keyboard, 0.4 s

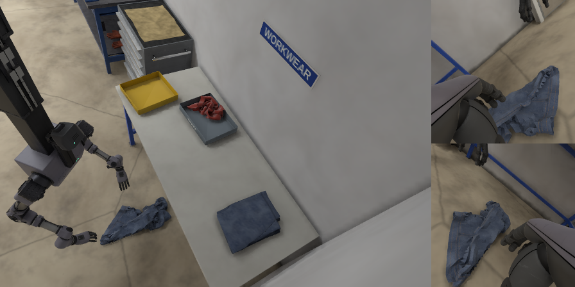R -609 2104 536, 4 100 3, 85 -5 52, 93, tips 15 -7 124, 25 101 126, 5 101 125, -16 101 122, -39 97 106. L -456 2105 985, 2 100 -6, -37 6 93, 94, tips 15 7 124, 25 -101 125, 5 -101 126, -16 -101 122, -38 -95 107. Base. Camera 2415, 13 81 57, 99 -16 0

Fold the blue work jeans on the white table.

R> f35 x1 L> f35 x1
